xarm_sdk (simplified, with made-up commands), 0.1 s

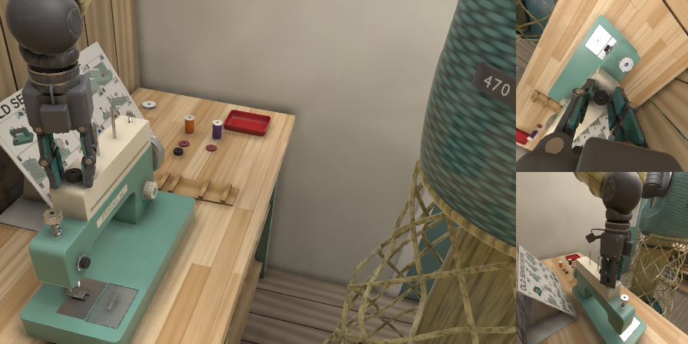R 600 -358 268, 0 0 -100, 96 -28 0, 35. Base. Camera 634 266 694, -41 -70 -58, -89 45 9
arm.set_servo_cartesian([599.8, -357.5, 268.1, 179.8, -0.2, 73.9])
arm.set_gripper_position(267)
base.move(0.0, 0.0, 0.0)

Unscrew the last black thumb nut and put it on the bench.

arm.set_servo_cartesian([600.1, -357.2, 267.7, 180.4, -0.1, 73.9])
arm.set_gripper_position(92)
